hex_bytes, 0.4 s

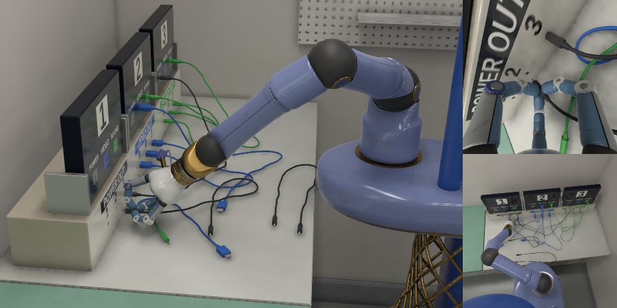R -220 810 1423, -74 67 8, 66 75 -8, 7, tips 0 -10 130, 11 5 132, -12 5 132. Base. Camera 1645, 0 42 91, 100 -1 0

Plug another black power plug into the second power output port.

8237A981681B82D825FFF800800800800800800800800800800800800
